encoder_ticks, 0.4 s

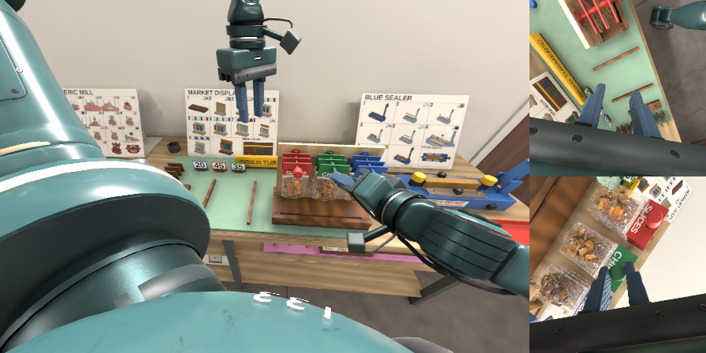R joints 81 25 -88 122 -153 43 110, 421 123 222, 48 80 -36, -43 57 71, 21. L joints -4 133 18 107 135 -87 -67, 364 339 333, 0 0 -100, -100 3 0, 34. Torso joints 352. Base. Head 42 41. Camera 92 56 488, 56 50 -66, 67 -75 0
2970,2338,1050,3439,309,2542,3302,21,2002,3567,2249,3264,3581,1059,1281,34,352,0,0,2048,2523,2516

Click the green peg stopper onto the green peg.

2972,2326,1051,3415,318,2532,3293,0,2002,3567,2249,3264,3581,1059,1281,34,352,0,0,2048,2522,2516
